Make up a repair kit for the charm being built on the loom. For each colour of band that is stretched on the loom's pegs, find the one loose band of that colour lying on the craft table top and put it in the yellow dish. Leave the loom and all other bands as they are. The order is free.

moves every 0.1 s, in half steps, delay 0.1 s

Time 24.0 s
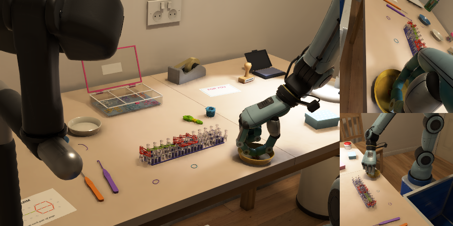C524 R562652528497600499400497496000t520548628i523561630m508554574r488551567l474550560e598513464

hold
Rt501504497i501497497m500499501l500500501
Rt501499499i500503499m500498504r500498505l500499502
R500498500t500493500i499509500m500500507r500496507l501498506
Rt500491501i498511501m500499508r500498506l501497509
hold
Rt500496500i499504500m500500503r500500502l501499505
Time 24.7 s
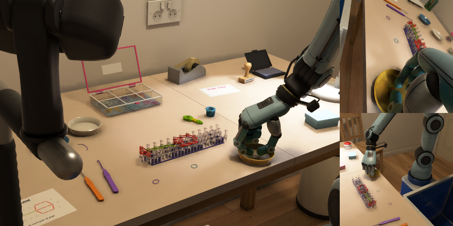C524 R562652528497600499400497496000t521543628i522569629m508552582r488548574l474547568e598513464

Rm500500503r500500502
Rt500497500i500503500r500500502
Rt500496501i499504501m500500503r500500502
Rm500500503r500500502
Rr500500502
Ri499504502
hold
Rt499497502
hold
hold
Rt500498501
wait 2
R499482496506498500500t500497500i499504501
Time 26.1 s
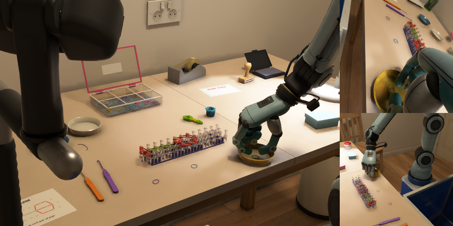C524 R562652528498600499400498497005t520539628i521572630m508552588r488548578l475546571e598513463

R498460492513498501500t500493500i499508501
R500438485525500501500t500491499i499510500
R505428482536500502500t499491501i499508499
R510430476544500502500t499491501i499507499
R511436474551500502500t498491503i498508502
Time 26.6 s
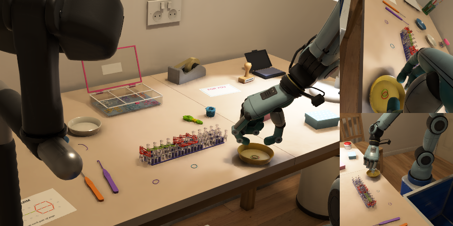C524 R562642526497599514400497496022t520528629i520583630m508552588r488548578l475546571e598511450

R513442467552500502500t495491508i498509508
R517444464552500502500t497490513i499507512
R519446457551500502500t497494511i499507511
R522448452549500503500i500504506e493550323
R522448446542500502500t501499501e486566321
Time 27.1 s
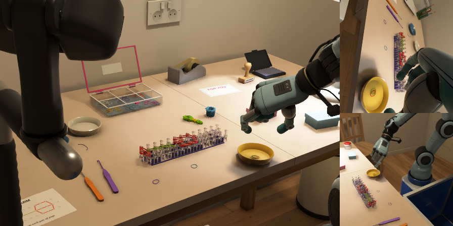C524 R565631521495588547400497495042t515515642i518597643m508552588r488548578l475546571e600513416

R523450443536500502500t502500500e475580328
R519458449523500502500t502500500e472572360
R515470458513500501500t501499500e475556399
R509482474
R504492486
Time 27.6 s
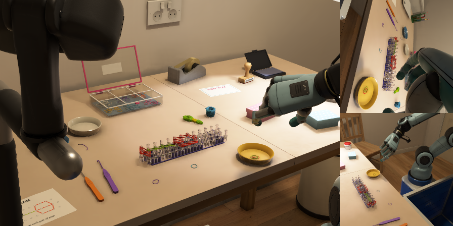C524 R569622512494576564400497494043t518514643i518598644m508552588r488548578l475546571e596526385

hold
hold
hold
hold
hold
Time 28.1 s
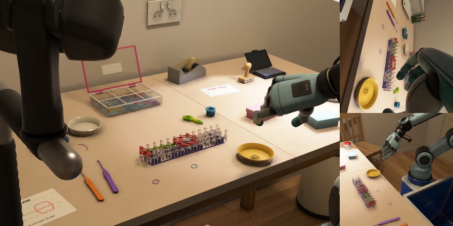C524 R570621511494576564400497494043t518514643i518598644m508552588r488548578l475546571e595528382

hold
hold
hold
hold
hold
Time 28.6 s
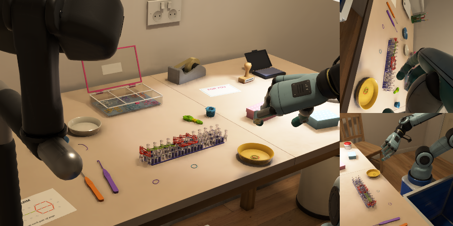C524 R570621511494576564400497494043t518514643i518598644m508552588r488548578l475546571e595528382

done
